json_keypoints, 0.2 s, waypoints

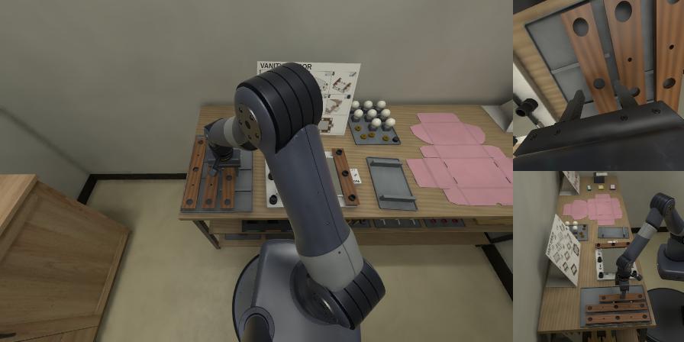R 379 353 860, 0 0 -100, -21 98 0, 57. Base. Camera 8 168 1515, 52 10 -85, 20 -98 0
{"arm": {"points": [379.1, 353.7, 980.3, 387.0, 315.6, 860.5, 371.0, 390.9, 860.2]}, "base": [0.0, 0.0, 0.000]}

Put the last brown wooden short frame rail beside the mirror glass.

{"arm": {"points": [380.1, 355.8, 963.8, 390.0, 312.9, 844.0, 372.0, 398.1, 843.6]}, "base": [0.1, 0.0, 0.000]}
